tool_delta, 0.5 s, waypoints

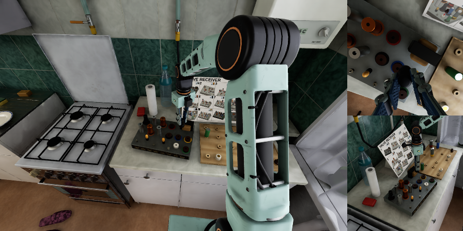R 45 539 528, 0 100 0, 85 0 53, 23. Base. Camera 713, 0 69 72, 100 0 0

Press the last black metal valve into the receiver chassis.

R530433548501501499477 B500500500
